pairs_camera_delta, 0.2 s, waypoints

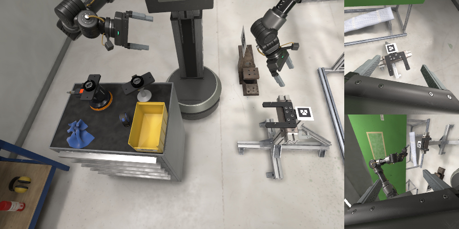R -93 -307 757, 97 7 22, -22 59 78, 110. L 545 -188 949, 65 63 43, -55 77 -32, 110. Camera 1772, -15 -46 -87

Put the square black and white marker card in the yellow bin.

R: position x=+1 y=+4 z=+7 | L: position x=+1 y=+4 z=+7
